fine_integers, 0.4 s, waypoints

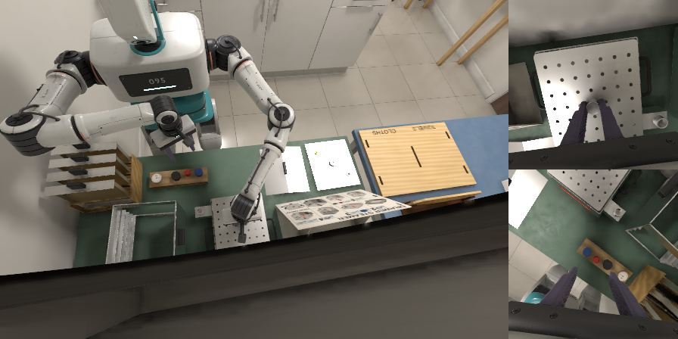R 303 20 241, -1 0 -100, 40 -92 0, 68. L 575 183 98, 0 0 -100, -7 -100 0, 25. Base. Camera 741 124 1056, -36 16 -92, 23 97 8
30308,1980,24089,30729,6362,-111,6815,57460,18279,9806,31374,-1097,-47,2516,0,0,0

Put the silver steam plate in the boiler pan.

30369,4058,15827,30294,8429,-29,5742,57601,18283,9409,31384,-1093,-13,0,-7,-2,0
